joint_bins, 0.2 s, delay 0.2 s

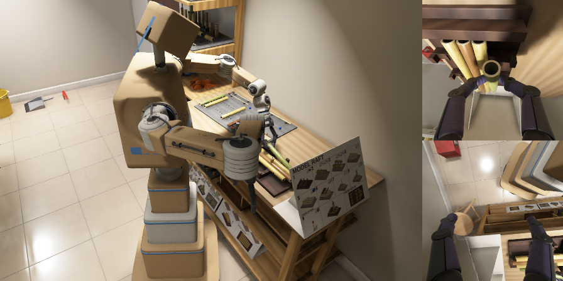R joints 102 41 -103 123 -84 6 61, 316 -276 204, -4 -4 -100, -35 94 -3, 126, tips 0 -74 146, 0 74 147. L joints 77 29 -103 67 -39 12 -15, 516 153 98, 20 -51 -83, 85 51 -11, 18, tips 0 17 146, 0 -17 146. Torso joints 586. Base. Camera 165 -1003 1010, 3 80 -60, 100 -3 1

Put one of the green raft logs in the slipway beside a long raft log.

128 128 128 128 128 128 128 255 128 128 128 128 128 128 126 126 127 125 129 129 127 6 128 128 128 128 128 128 128 128 128 128
